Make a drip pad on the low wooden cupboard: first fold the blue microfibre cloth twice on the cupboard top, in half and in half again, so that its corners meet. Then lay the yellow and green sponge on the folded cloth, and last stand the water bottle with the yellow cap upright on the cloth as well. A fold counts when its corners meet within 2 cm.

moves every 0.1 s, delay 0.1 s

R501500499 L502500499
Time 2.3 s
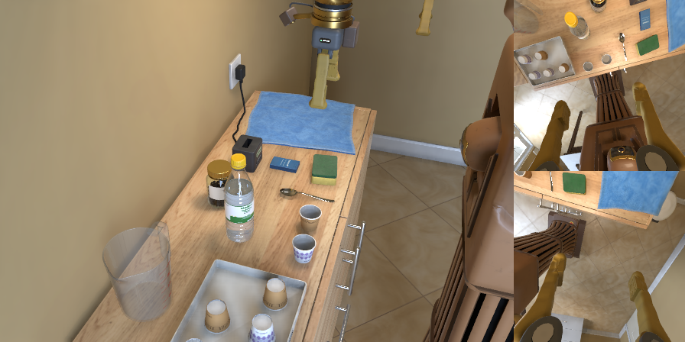C537 R596604533501600500532500595100e625518467 L527603448500600500533500595100e572528385

R502500500 L502500499
R502504500e485509509 L502504499e485517509
R502510500e485515509 L502510499e485523509
R502516499e485522509 L502517499e485530509
R502522500e485526509 L502522499e485534509
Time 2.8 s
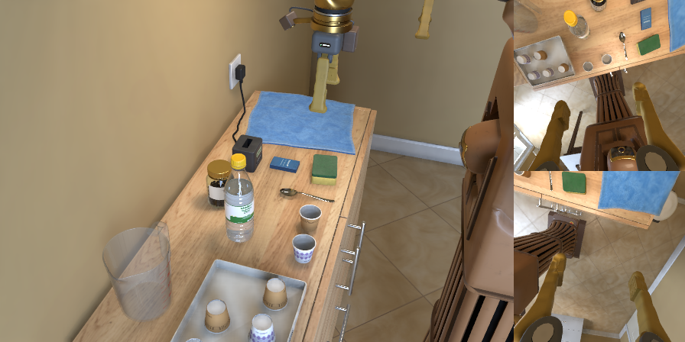C537 R596608533501600500532500595100e624521467 L527607448500600500533500595100e571531386

R502528500e485529510 L502528499e485537509
R502531500e484530512 L502532499e484539509
R502529499e485530510 L502530500e485538509
R502527499e485530509 L502527500e485537509
R502525499e485529509 L502525499e486537508
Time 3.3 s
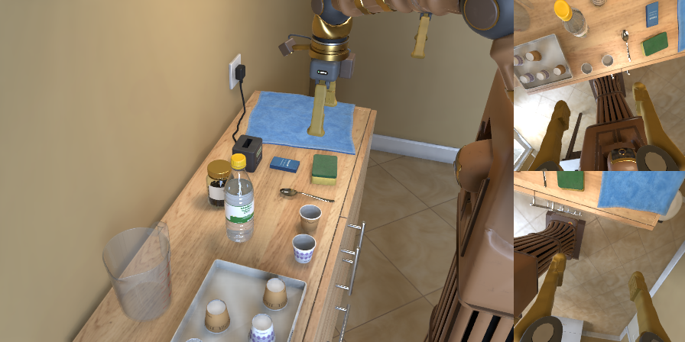C537 R596620533501600500532500595100e624533468 L527619449500600500533500594100e571543386

R502525500e485529509 L502525499e486537508
R502524500e485529509 L501524499e486537508
R501525500e485529509 L501525500e486537508
R502524500e486529508 L502524499e486537508
R502525500e486530509 L502525499e486537508
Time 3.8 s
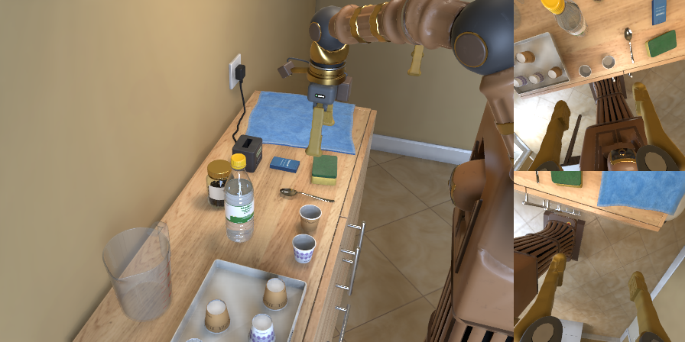C537 R596631533501600500532500595100e624544468 L527630449500600500533500595100e571554386

R502524500e486530508 L502524499e486537507
R502525499e486530508 L502525499e486537508
R501525499e486530508 L502525499e486537508
R501525499e486530508 L502525499e487537508
R502526500e486530508 L502526500e487537508
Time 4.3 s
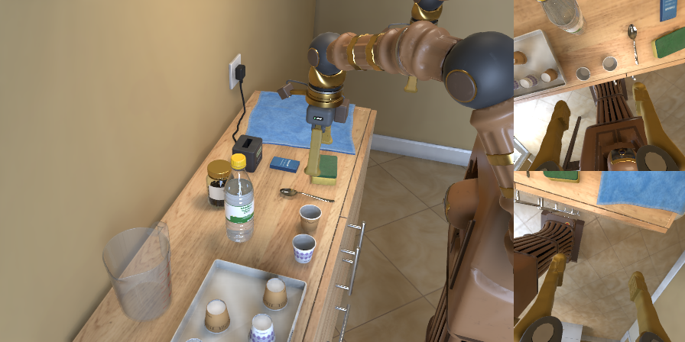C537 R596643533501600500532500595100e624555468 L527642448500600500533500595100e571565386

R502526500e486530508 L502526500e487537508
R502525500e487530508 L501526499e486537508
R502525500e487530508 L501526499e486537507
R502525500e487530508 L501525499e487537507
R501523499e487530507 L502523499e488536507
